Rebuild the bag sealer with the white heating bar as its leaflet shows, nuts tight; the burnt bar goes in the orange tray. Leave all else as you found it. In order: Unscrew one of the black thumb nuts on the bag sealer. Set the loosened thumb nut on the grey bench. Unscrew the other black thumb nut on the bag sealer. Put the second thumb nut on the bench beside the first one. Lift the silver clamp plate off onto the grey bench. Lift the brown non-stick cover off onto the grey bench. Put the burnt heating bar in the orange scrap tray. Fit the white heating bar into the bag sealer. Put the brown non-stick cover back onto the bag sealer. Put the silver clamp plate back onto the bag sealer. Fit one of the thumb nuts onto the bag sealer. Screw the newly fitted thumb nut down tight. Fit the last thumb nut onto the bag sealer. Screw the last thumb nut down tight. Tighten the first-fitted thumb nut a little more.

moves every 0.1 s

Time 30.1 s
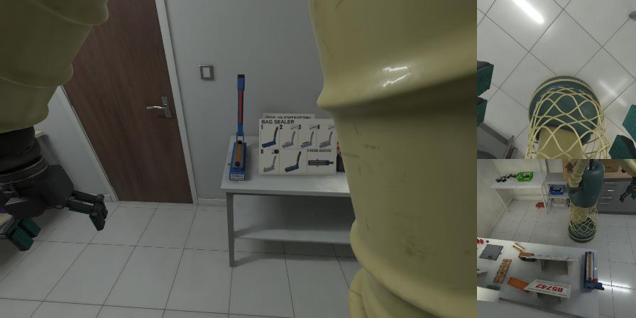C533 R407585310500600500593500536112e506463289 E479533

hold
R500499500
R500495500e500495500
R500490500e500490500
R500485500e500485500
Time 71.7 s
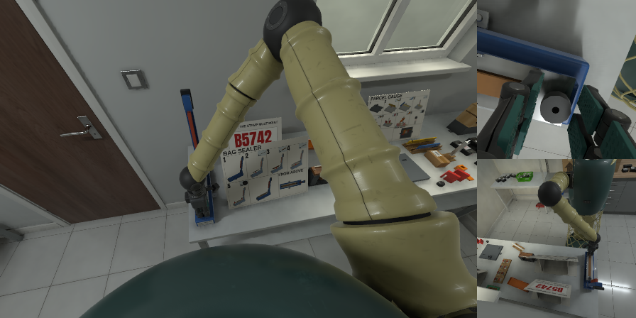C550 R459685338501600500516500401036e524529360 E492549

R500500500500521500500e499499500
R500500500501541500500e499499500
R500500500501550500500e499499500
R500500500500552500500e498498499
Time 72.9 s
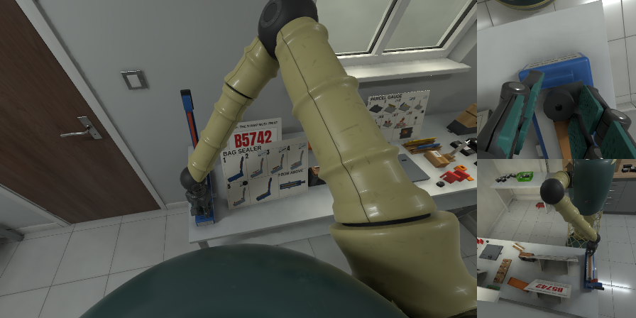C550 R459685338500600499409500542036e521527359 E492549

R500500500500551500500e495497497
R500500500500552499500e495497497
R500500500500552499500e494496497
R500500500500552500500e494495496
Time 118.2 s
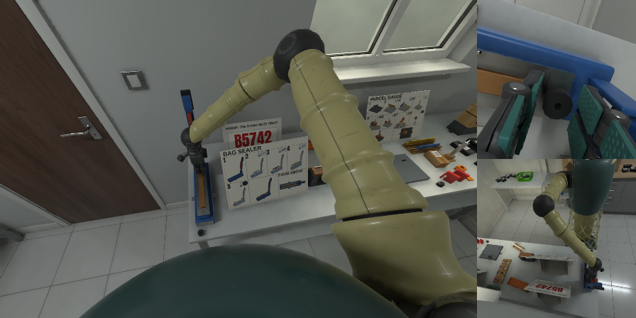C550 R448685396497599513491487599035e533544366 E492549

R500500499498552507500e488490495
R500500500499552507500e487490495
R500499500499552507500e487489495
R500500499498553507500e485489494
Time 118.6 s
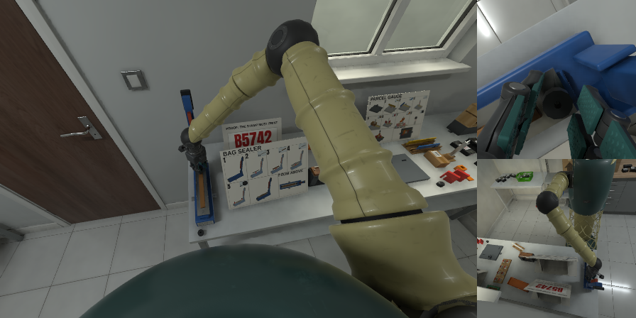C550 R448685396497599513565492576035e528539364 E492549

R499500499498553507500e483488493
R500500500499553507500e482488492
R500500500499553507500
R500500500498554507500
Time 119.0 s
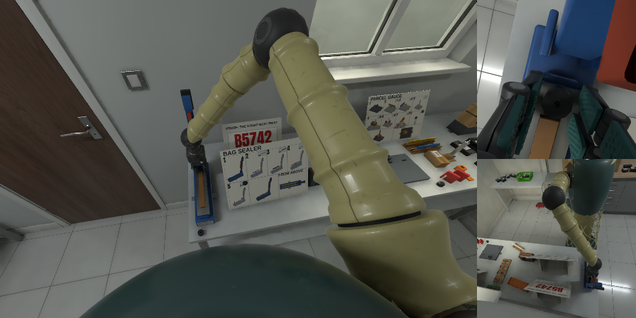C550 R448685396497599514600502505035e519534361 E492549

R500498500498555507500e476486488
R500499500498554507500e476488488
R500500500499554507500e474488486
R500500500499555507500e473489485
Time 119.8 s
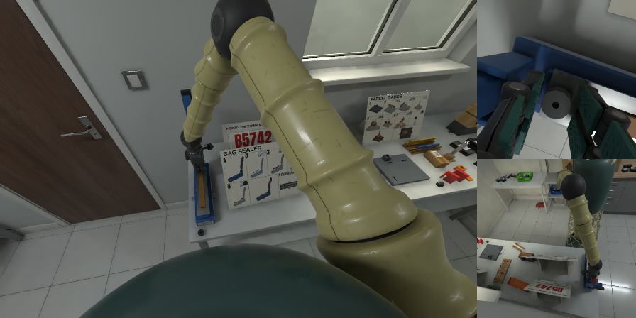C549 R448685396497599514521514403035e499525350 E492549

R501500500500501500500e500500499
R500500500500500500485
hold
hold
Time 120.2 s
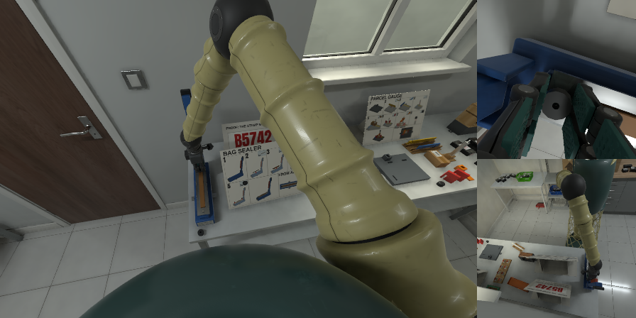C550 R448684396498599514520514403025e499524349 E492549

hold
R500500499500499500493
hold
R500500499500500500500
hold
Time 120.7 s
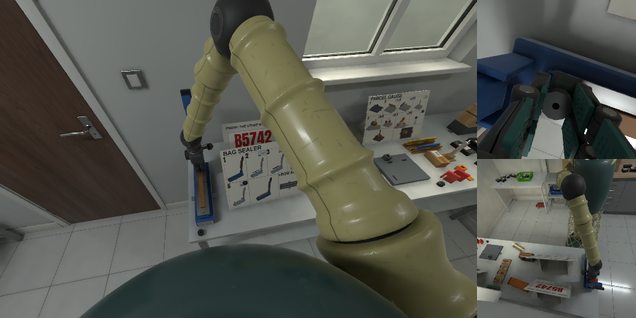C550 R448684396498599514520514403024e499524349 E492549

hold
R500500499500477497500
R500500499501454494500e523507514
R500501499501446493500e528510517
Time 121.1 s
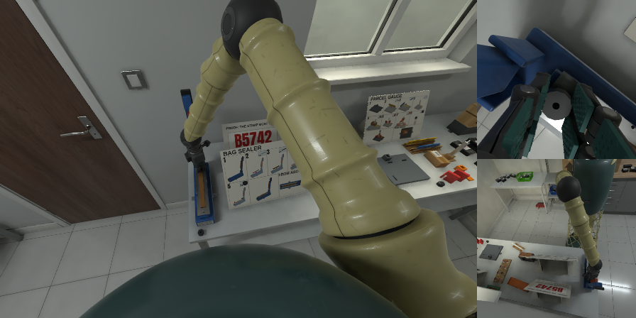C550 R448684396498599514560512421024e504526352 E492549

R500501499501445493500e529512517
R500501498501444493500e530514516
R500501498501444493500e529515515
R500500498501444493500e527515514
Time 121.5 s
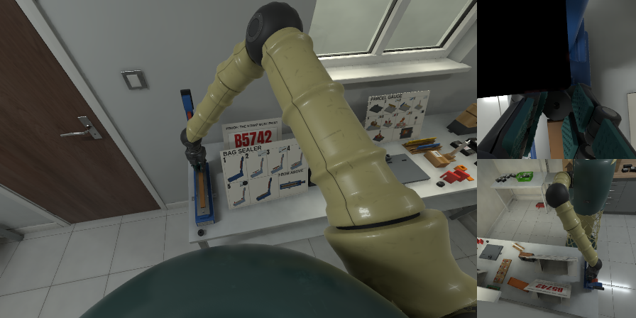C550 R448684396497599514598505481023e515531358 E492549

R500500499501444492500e525516512
R500500498501446492500e523516511
R500500498501447493500e520514509
R500500498501446493500e517513508
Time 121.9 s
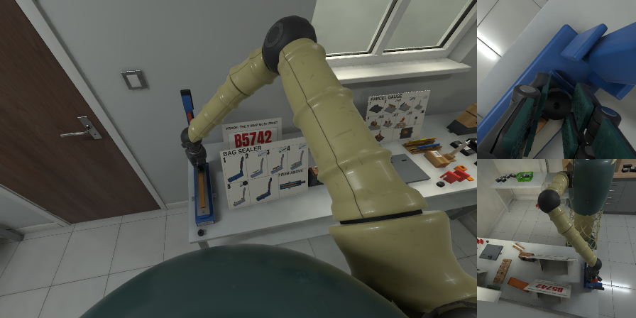C550 R448684396497599513575494566023e525537363 E492549

R500500498502447492500e514512506
R500500498502447492500e512511505
R500500498501447493500e511511505
R500501498501448493500e513513505
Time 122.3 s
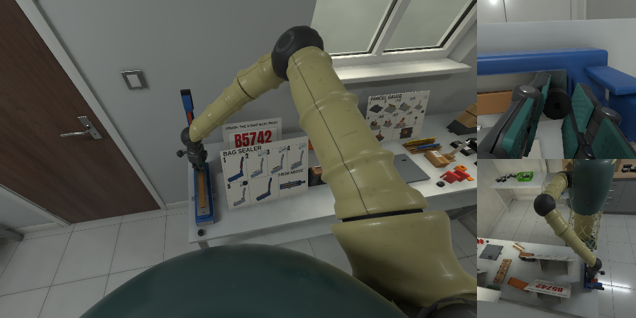C550 R448684396497599513505488599023e532542366 E492549

R500501498502449493500e515516506
R500501498501460495500e511512504
R500501498500480497500e505505502
R500501498500495499514e501502501
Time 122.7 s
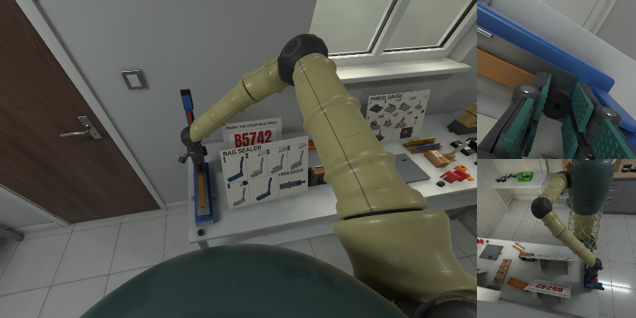C550 R448684396497599513460487591023e536547367 E492549

R500501498500499500513e499501500
Re499501500
hold
R499499500500512501500
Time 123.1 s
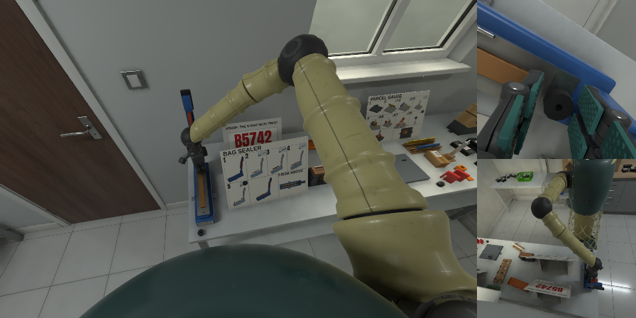C550 R448685396497599513462487592036e536547367 E492549

R499500500499531504500e495496498
R499499500499545506500e495495498
R500500500499550506500e493493498
R501500500499550506500e490491497
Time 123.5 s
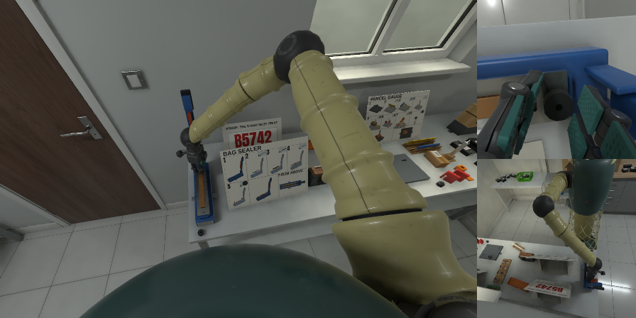C550 R448685396497599513528488595036e533545367 E492549

R501500500499549507500e490491496
R499500499499549507500e490491495
R500499500498550507500e489490495
R500499500498550507500e487489495
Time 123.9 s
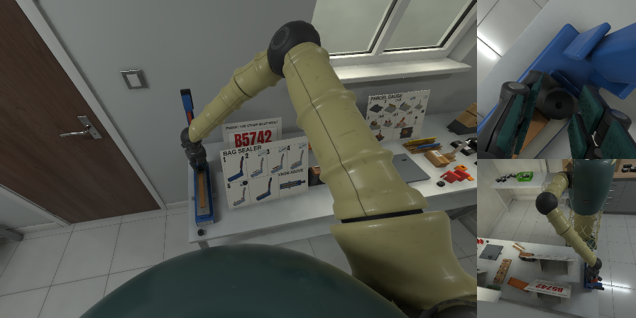C550 R448684396497599513586496550036e529540365 E492549

R500500500499549506500e485489495
R499500500499549506500e484489494
R500499500499550506500e483488492
R500499500499549507500e482488491
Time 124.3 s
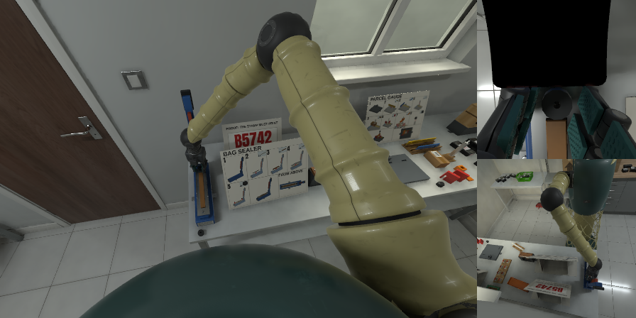C550 R448685396498599514597505478036e522535362 E492549

R500499500499549507500e481488490
R500499500498550507500e479488490
R500500499498550507500e477489489
R500499500499538505500e482491491
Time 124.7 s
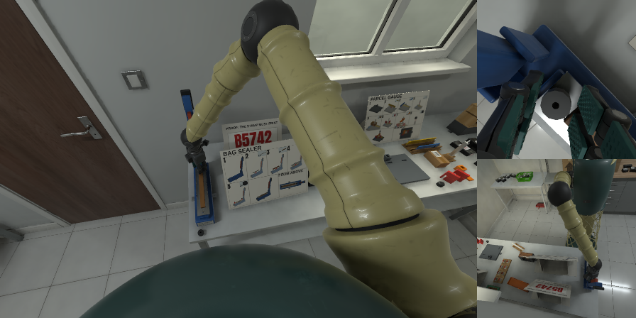C550 R448685396497599514557513419036e513530357 E492549

R500500499500518502500e491497496
Re497499499
R500500500500500500500
R500500500500500500484
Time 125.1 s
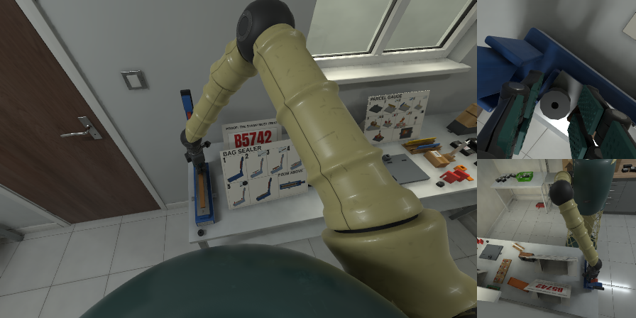C550 R448685396497599514549513414036e510529356 E492549

hold
hold
hold
R500500499500500500494
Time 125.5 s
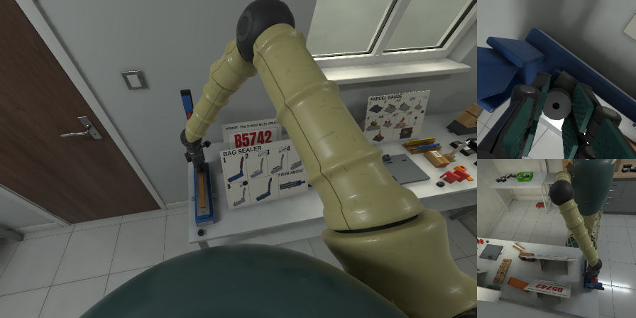C550 R448685396497599514549513414023e511529356 E492549

hold
hold
R500500499500477497500
R500500499501454494500e522511511
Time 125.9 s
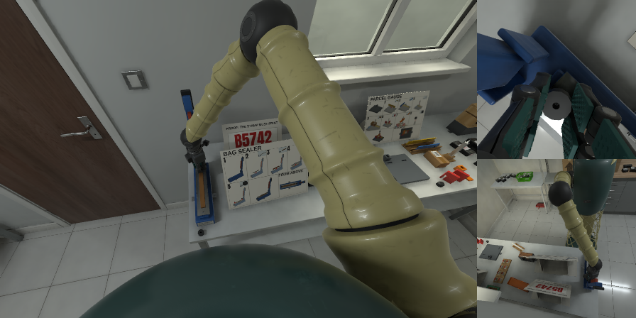C550 R448685396498599514568512427023e513530357 E492549

R500500499501446493500e526514513
R500500499501445493500e526516513
R500500499501445492500e524516511
R500501499501449493500e520515509
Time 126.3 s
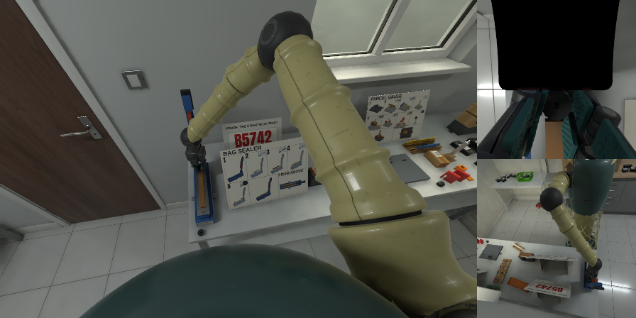C550 R448684396497599514600503499023e522535362 E492549

R500501499500468496500e512509506
R500500499500488498500e504504503
R500496499
R500491499
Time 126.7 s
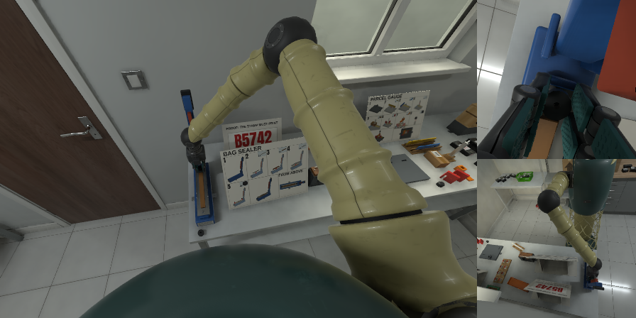C550 R448685396497599513598500518023e526538363 E492549

R500486499
R500482499
hold
R500490500
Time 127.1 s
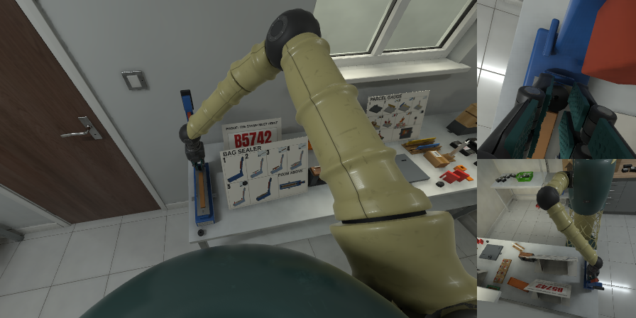C549 R448680396497599514598500518018e526534363 E492549

hold
R500501501
R500500500
hold
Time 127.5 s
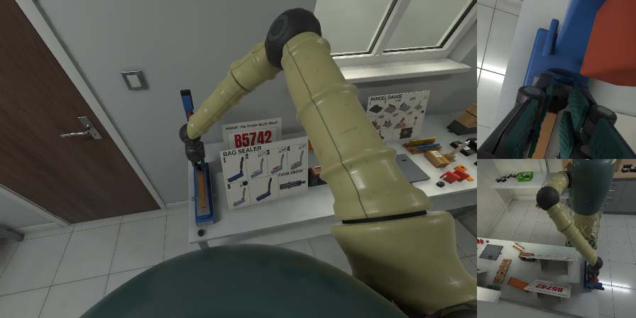C550 R448680396497599514598500518018e527534363 E492549

R500499499500500500505
hold
R500501501500500500516
R500500500
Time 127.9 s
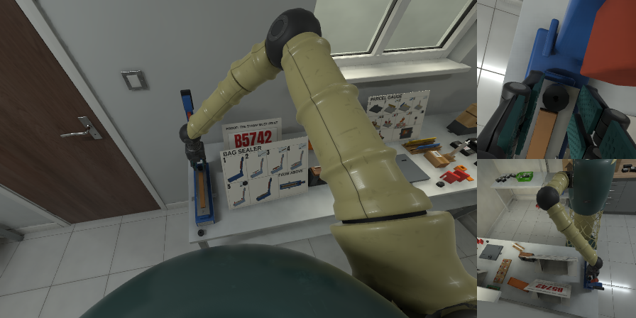C550 R448680396497599514598500518038e527534362 E492549

hold
hold
hold
R499504500
R499509500
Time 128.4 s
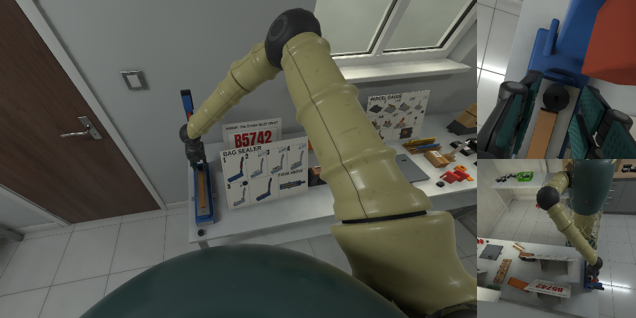C550 R448680396497599514598500518038e526534363 E492549

R499512499
R498512500
R499509499
hold
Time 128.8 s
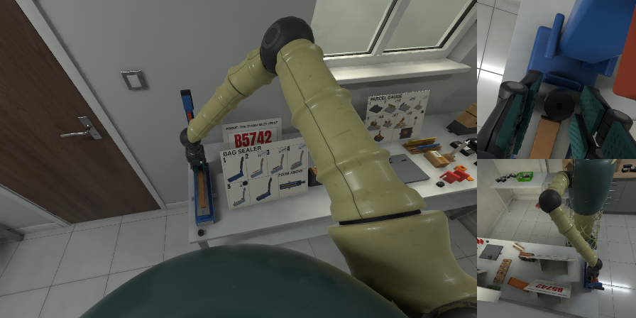C550 R447685396497599513598500518038e524538363 E492549

R500500500
hold
hold
hold
R501499501500500500482
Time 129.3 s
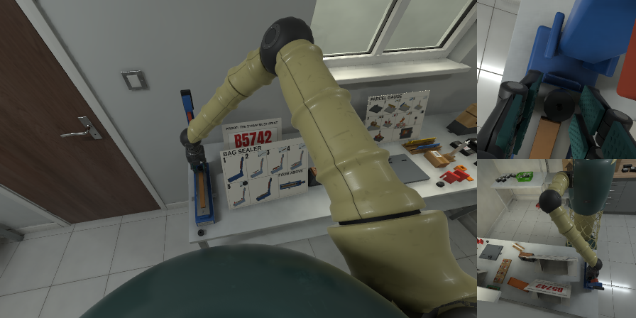C550 R447685396497599514598500518038e524538363 E492549

hold
hold
hold
hold
R499500500500488498495e506505503
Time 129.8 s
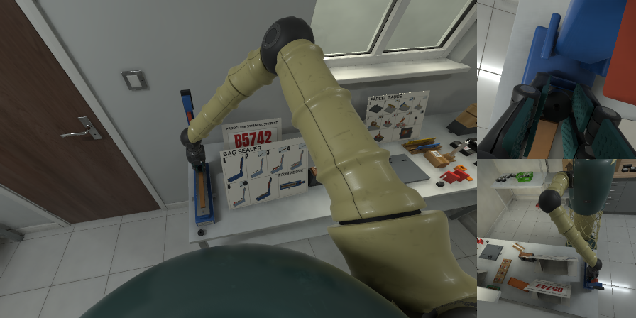C550 R448685396497599514598500518023e524538363 E492549

R500500500501471496500e511509505
R500500500501461495500e512509505
R500500499501458494500e510508504
R500500500501458494500e509508504
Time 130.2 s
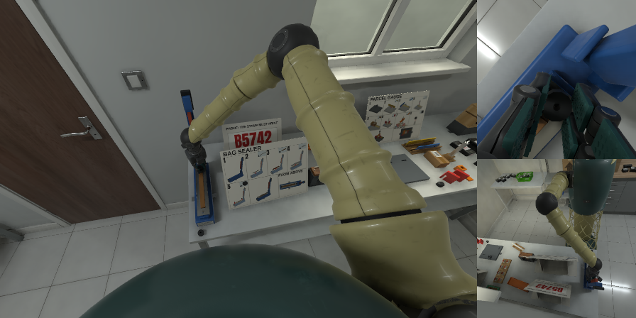C550 R448685396497599513576493565023e529541365 E492549

R499500500501459494500e509508503
R500501500501472496500
R500501500501488499515
R500501500500497500513
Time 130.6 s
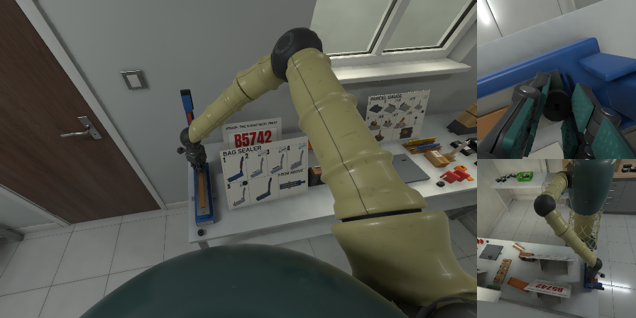C550 R447685396497599514542489590023e531543366 E492549

hold
R500500500500501500500
hold
R500500500500515502500
